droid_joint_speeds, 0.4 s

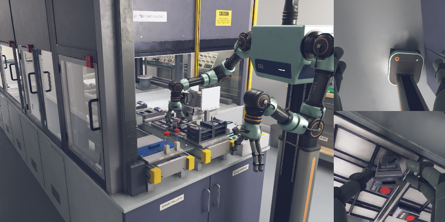R joints -8 50 91 48 -82 47, 379 -510 212, -1 -3 -100, 70 -72 2, 48, tips 0 -33 146, 12 32 147, -12 32 147. L joints 2 -2 120 -3 -114 89, 428 230 310, 13 1 -99, 2 -100 0, 126, tips 0 75 145, 12 -74 147, -12 -74 147. Torso joints 931. Base. Camera 1089 1023 798, -38 -88 -29, -92 39 0

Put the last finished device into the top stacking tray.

[0.49, -0.59, -0.24, -1.11, -0.77, -0.22, 0.62, 0.000, 0.000, 0.000, 0.000, 0.000, 0.000, 0.000, 0.000, 0.000, 0.00, 0.00, 0.00, 0.00, 0.00, 0.00, 0.00, 0.000, 0.000, 0.000, 0.000, 0.000, 0.000, 0.000, 0.000, 0.000, 0.000, 0.000, 0.000, 0.000]
